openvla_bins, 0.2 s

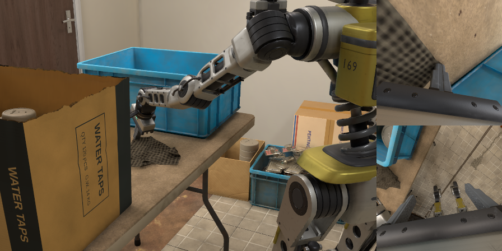R 260 -291 1438, 0 94 34, 95 -11 29, 110. L -189 38 1596, -28 65 71, -45 -74 51, 0. Camera 597, 0 -94 -34

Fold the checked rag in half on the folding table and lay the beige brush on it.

128 128 128 128 128 128 255 132 115 117 125 131 129 1
